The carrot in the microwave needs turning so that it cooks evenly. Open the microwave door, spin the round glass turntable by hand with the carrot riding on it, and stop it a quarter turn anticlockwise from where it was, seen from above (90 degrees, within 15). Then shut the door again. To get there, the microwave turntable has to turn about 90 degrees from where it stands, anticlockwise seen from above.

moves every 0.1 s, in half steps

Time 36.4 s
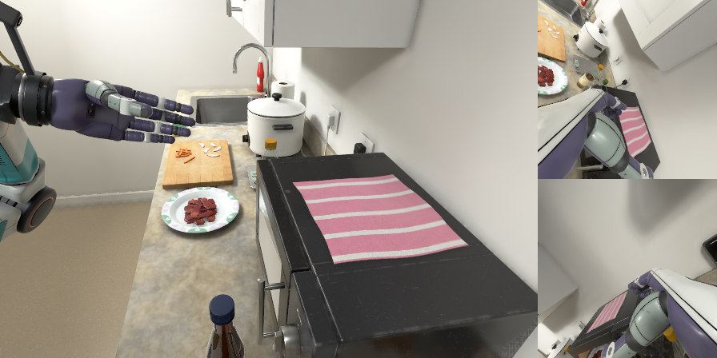C530 R496557270505510599599485497093t515490622i521603619m504605623r487605619l472601598e465631188 L470533351596509474478464409093t515510622i521397619m504395623r487394619l472398598e385587373

hold
L500502500501502502500t500496500i500503501m500504500r500504500l500502501
L503508500502502503500t500493500i500506502m500507500r500507500l500505503
L507518502505506506500t500490500i500509503m500510500r500510500l500507504
L510530503509510508500t500490500i500510503m500511500r500510500l500507503
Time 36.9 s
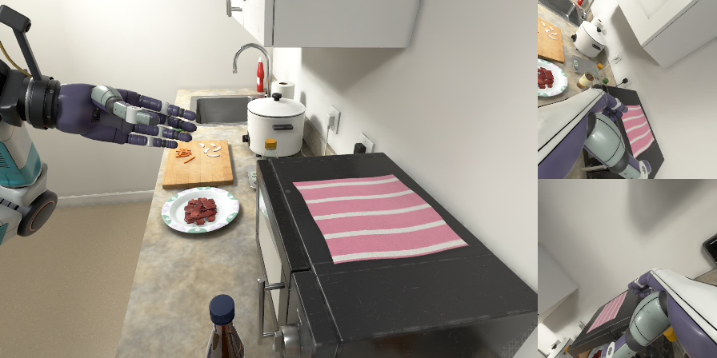C530 R496557271505510599599485497093t515490622i521603619m504605623r487605619l472601598e465631188 L471536351595514470476466409082t515501622i521404621m504404623r488404620l472405602e386588372

L514544505512514513500t500489500i500510502m500511500r500510500l501507503
L518556507516518515500t500489500i500511501m500511500r500511500l501507503
R499498498 L522564506516522515500t500490500i500511501m500510500r500511500l500506502
L524568505519522516500t500493500i500511500m500511500r500511500l500507502
L522572503521522515500t500494500i500509500m500505500r500510500l500508502
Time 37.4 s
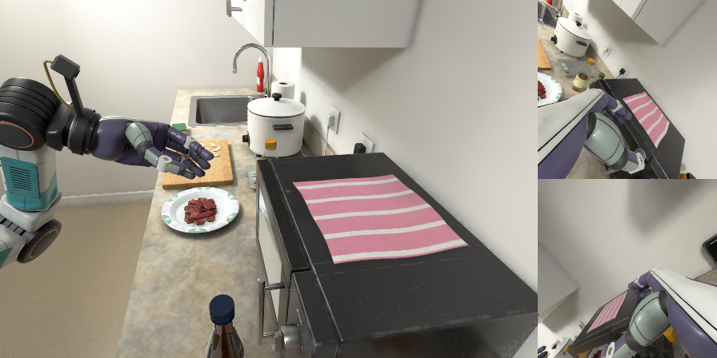C530 R496557270505510599599485497093t515490622i521603619m504605623r487605619l472601598e465631188 L477554353584533457463477410050t515486622i521422623m504421623r488421620l472416606e386601368

L524576502518524511500t500495500i500501500m500505500r500505500l500507502
L526580501517526510500t500494500i500502500m500504500r500503500l500507501
L524582499519526509500t500502500i500504500m500502500l500501500e479540475
L526584498519526506500t501491498i500511499m500505499l500502500
L528588497518526504500t500501500i500501500m500501500
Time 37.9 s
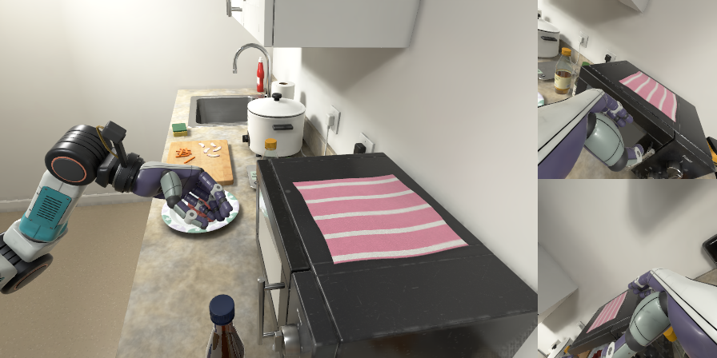C530 R496557270505510599599485497093t515490622i521603619m504605623r487605619l472601598e465631188 L484578352568548445443489419036t516479622i521430623m504427623r488425620l472422607e382614361

L531588495517526503500t500498500
L531586495517528500500l501503501
L526576495514524499500
L522564496512520499500l500501500
L516544495509516498500l500499500
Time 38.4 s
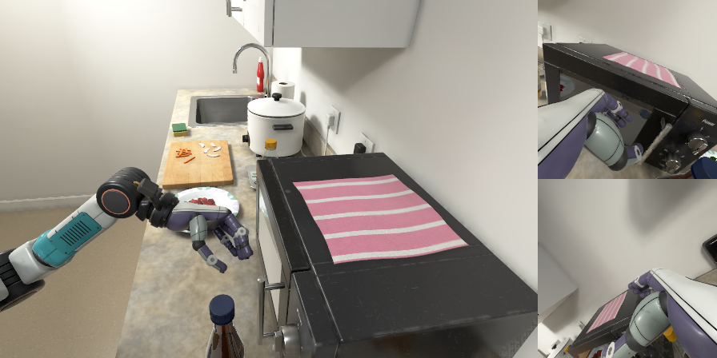C530 R496557270505510599599485497093t515490622i521603619m504605623r487605619l472601598e465631188 L491600351555556438425499434039t515480622i521426623m504426623r488425620l473425608e379621355

L510526497506510501500l500498500
L504512499
L502504499
hold
hold
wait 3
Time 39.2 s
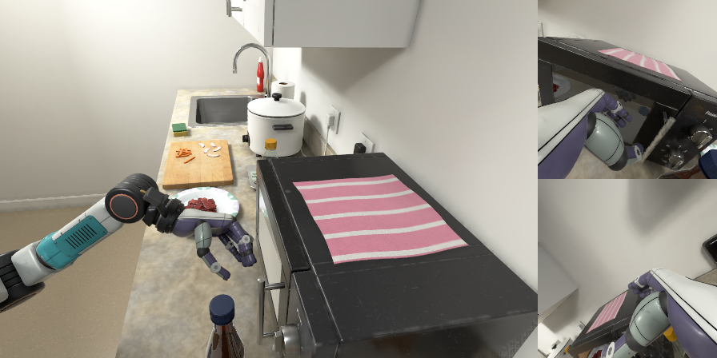C530 R496557270505510599599485497093t515490622i521603619m504605623r487605619l472601598e465631188 L492602350553557437423500436039t515480622i521426623m504426623r488425620l473424607e380622354

L500496500
hold
hold
L499500498
L504504492
L510508483
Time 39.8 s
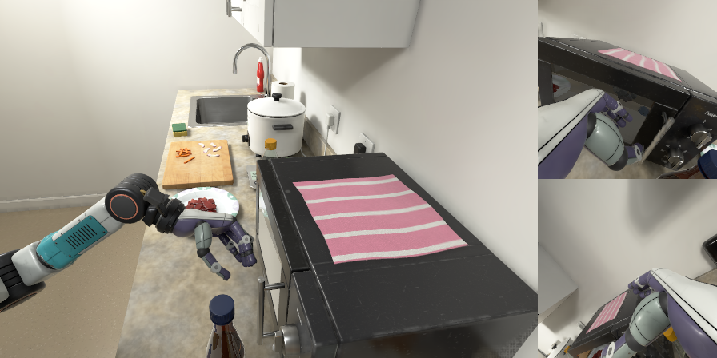C530 R496557270505510599599485497093t515490622i521603619m504605623r487605619l472601598e465631188 L492602350553557437423500436039t515480622i521426623m504426623r488425620l473424607e380622354

L520514470
L527520460
L532518456
L532512459t500498500i500504500m500502500r500503500l500502500
L528506464t500495500i500507500m500505500r500506500l500505500
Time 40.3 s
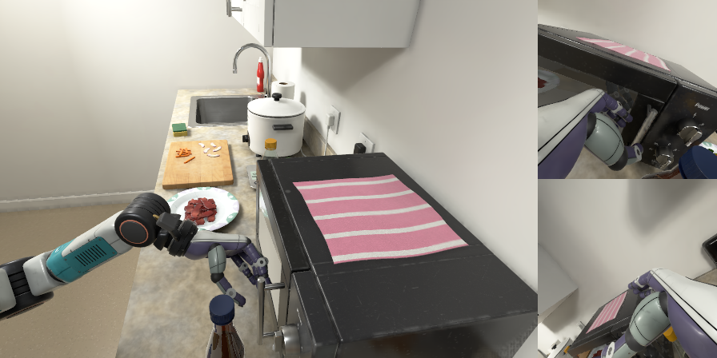C530 R496557270505510599599485496093t515490622i521603619m504605623r487605619l472601598e465631188 L500607339553557437423500436038t515479622i521427623m504426623r488426620l473424607e386624353

L523504468i500507500m500505500r500506500
L517502475t500495500i500507500m500505500r500506500l500506500
L513500483t499496500i500507499m500505500r500506500l500507500
L507498492t499496500i500507499m500505500r500506500l500506500
L502498499t500496500m500505500r500506500l500506500
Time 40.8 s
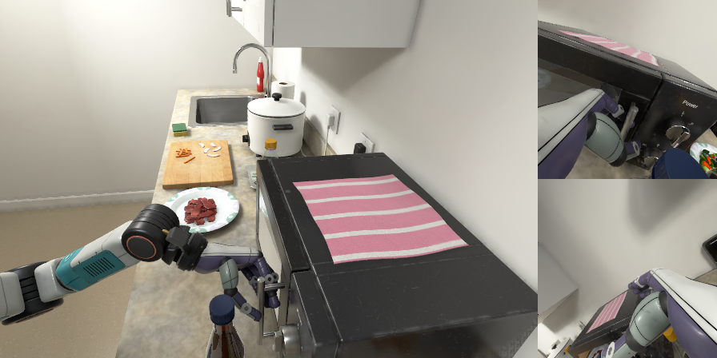C530 R496557270505510599599485496093t515490622i521603619m504605623r487605619l472601598e465631188 L505607334553557437423500436022t515473622i521438623m504434623r488435620l472433608e391626352

Lt500495500m500505500r500506500
Lt500495500i500503499m500505500r500506500l500504500
Lt500495500i500505499m500505500r500506500
Lt500495500i500503499m500505500r500506500l500503500
Lt500495500i500498501m500505500r500501499l500503500
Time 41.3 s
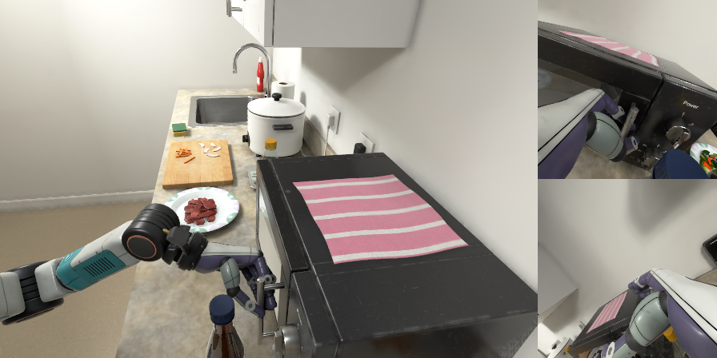C530 R496557270505510599599485497093t515490622i521603619m504605623r487605619l472601598e465631188 L505607334553557437423500436006t515465622i521445621m504443623r487444621l472440608e391626352

Lt500495500i500499500m500505500l500503500
Lt500495500i500503499m500505500l500503500
Lt500495500i500503499l500503500
Lt500495500i500497501m500501499l500504499
L489498498t500500499m500500499
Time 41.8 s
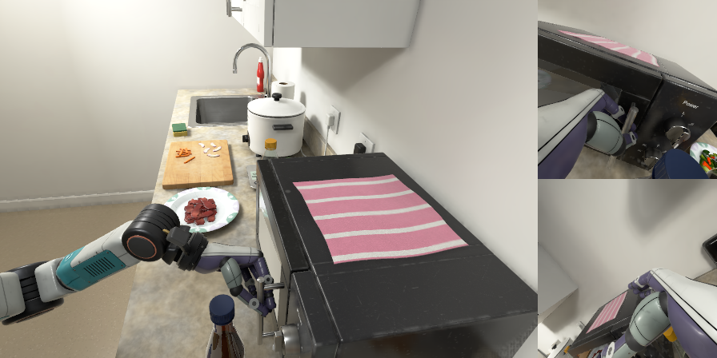C530 R496557270505510599599485497093t515490622i521603619m504605623r487605619l472601598e465631188 L505607334553557437423500436000t515459623i521445621m504447624r487443620l472445607e391626352

L476500498500502500500
L460500500i500502499l500499500
L444500502500504500500i500504499
L429498505i500502500l500498501
L417498509500504500500t500501500i500497501r500501500
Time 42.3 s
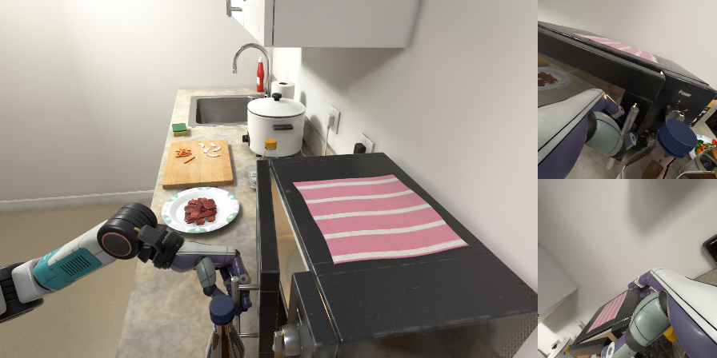C530 R496557270505510599599485497093t515490622i521603619m504605623r487605619l472601598e465631188 L494607334552557436422500437000t515460622i521444621m504446623r487443620l472446607e379626351

L407498516500506500500i500498500l501500500
L401498524500506500500i500503499l501502500
L399500532501506502500i500502499
L404500539501506502500i500497501l500501500
L407500546500506500500
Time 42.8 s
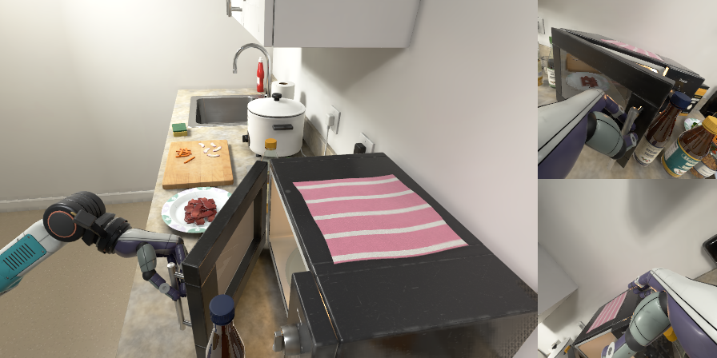C530 R496557270505510599599485497093t515490622i521603619m504605623r487605619l472601598e465631188 L466607341548558434419500441001t515461622i521444621m504447623r487443620l473446607e356627341

L410500554
L414498559500504500500i500501500
L419498565498504501500i500504499
L423500571498504501500i500505499
L428500578500504500500i500504499
